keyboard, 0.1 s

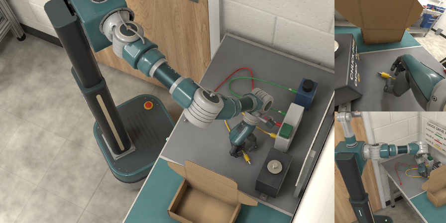R 105 1824 724, 18 91 -38, -91 0 -42, 14, tips 17 27 106, 17 68 108, 6 43 74, -9 40 66, -21 39 60. Base. Camera 1845, -9 89 45, 99 10 0

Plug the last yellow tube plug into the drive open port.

> d1 f6 s2
